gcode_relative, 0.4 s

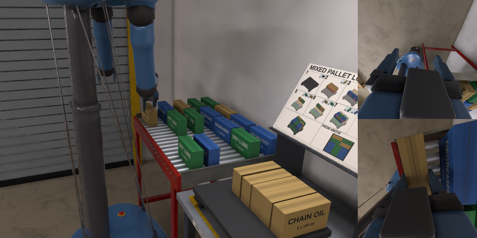R 344 222 92, 8 33 -94, 97 -24 0, 55. L 251 658 184, 0 0 -100, 94 -34 0, 94. Base. Camera -542 -1395 687, 53 77 -34, 83 -56 1

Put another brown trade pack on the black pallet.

T1 G91 G1 X0.0 Y0.0 Z5.0 A0.1 B0.1 C0.0 S45.2
